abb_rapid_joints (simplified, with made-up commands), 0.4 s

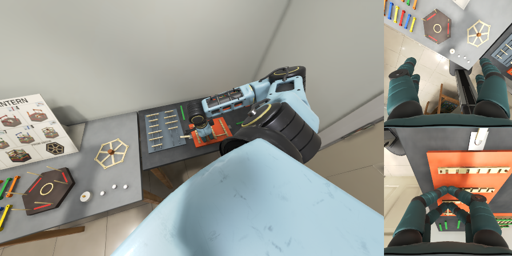R joints 22 79 -57 130 57 -89 84, 272 -350 847, -16 -26 -95, 86 -51 0, 0, tips 19 -6 130, 19 6 130, -19 6 131, -19 -7 130. L joints 98 40 -70 76 -90 116 -53, 533 249 1180, 0 0 -100, 0 -100 0, 112, tips 19 66 131, 19 -66 131, -19 -66 131, -19 66 131. Torso joints 742. Base. Head -47 57. Camera 102 -52 1429, 38 -40 -84, -73 -69 0
T_ROB_R: MoveAbsJ [22.1,79.3,-56.9,129.9,56.8,-89.4,83.5], v10, fine, tool0;
T_ROB_R: g_MoveTo 0.0;
T_ROB_R: Set_thumb [18.6,-6.4,130.3];
T_ROB_R: Set_index [18.6,6.4,130.0];
T_ROB_R: Set_middle [-18.6,6.1,130.7];
T_ROB_R: Set_ring [-18.6,-6.5,130.5];
T_ROB_L: MoveAbsJ [97.8,39.8,-70.1,75.6,-90.2,115.5,-53.2], v10, fine, tool0;
T_ROB_L: g_MoveTo 111.7;
T_ROB_L: Set_thumb [18.6,66.1,131.0];
T_ROB_L: Set_index [18.6,-66.1,131.0];
T_ROB_L: Set_middle [-18.6,-66.1,131.0];
T_ROB_L: Set_ring [-18.6,66.1,131.0];
Set_torso [741.9];
Set_base [0.0,0.0,0.0];
Set_head [-46.7,56.5];

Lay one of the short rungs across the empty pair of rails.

T_ROB_R: MoveAbsJ [35.3,61.9,-55.9,116.2,58.7,-103.3,78.4], v200, fine, tool0;
T_ROB_R: g_MoveTo 5.8;
T_ROB_R: Set_thumb [18.6,-10.4,131.3];
T_ROB_R: Set_index [18.6,11.6,131.3];
T_ROB_R: Set_middle [-18.6,11.3,131.6];
T_ROB_R: Set_ring [-18.6,-10.8,131.4];
T_ROB_L: MoveAbsJ [97.6,39.9,-70.2,75.6,-90.3,115.3,-53.3], v10, fine, tool0;
Set_torso [743.7];
Set_base [-0.1,-0.1,0.0];
Set_head [-46.6,56.5];
